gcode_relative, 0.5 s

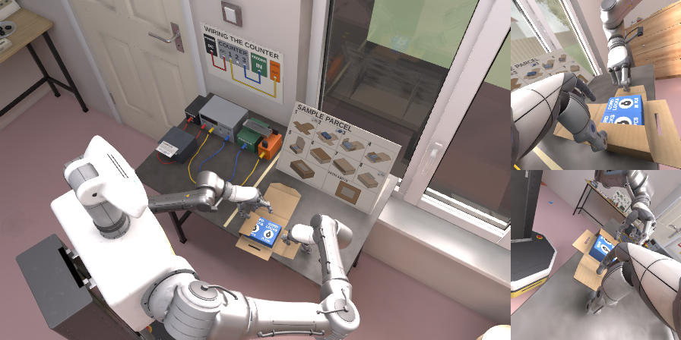R 528 -84 10, -6 12 -99, -41 90 13, 24, tips 15 22 123, 17 78 123, 7 47 80, -11 43 71. L 494 82 66, 17 -37 -91, -79 50 -35, 47, tips 12 -8 129, 16 -94 134, 6 -47 80, -11 -44 71. Base. Camera 51 -558 1463, 33 47 -82, 79 -62 -4

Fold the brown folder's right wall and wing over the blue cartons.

T1 G91 G1 X-6.4 Y12.6 Z-3.3 A0.1 B-0.2 C-0.1 S24.4
T2 G91 G1 X0.0 Y0.0 Z0.0 A0.0 B0.0 C0.0 S56.3
